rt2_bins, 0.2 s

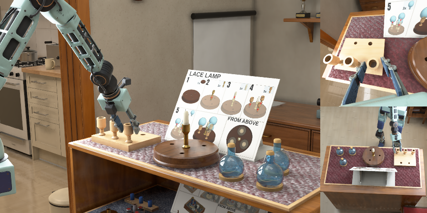R 586 222 93, 48 35 -81, 60 -80 1, 54. Camera -153 -1380 546, 47 86 -21, 87 -48 -2

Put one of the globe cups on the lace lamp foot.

0 128 128 128 128 128 128 211
